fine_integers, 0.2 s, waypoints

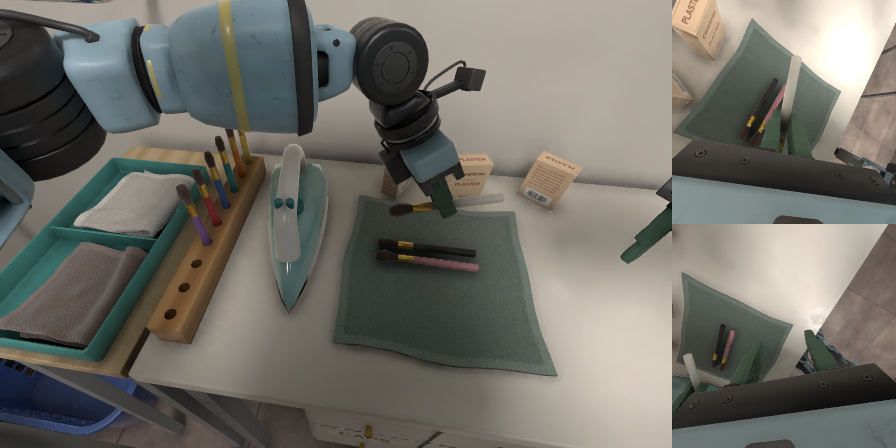R 420 -285 1011, 0 0 -100, -79 -62 0, 56. L 533 -85 968, 0 -49 -87, -93 -31 18, 11. Base. Head 9 49. Camera 201 12 1282, 65 10 -75, 15 -99 0
42028,-28536,101108,-28243,13695,-6,5619,53261,-8546,96750,22159,-15218,3976,1100,0,0,0,1515,8487

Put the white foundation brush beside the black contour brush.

42019,-28532,101109,-28243,13698,-5,5619,53659,-9499,95354,21740,-15989,4121,656,3,-4,0,1545,8487
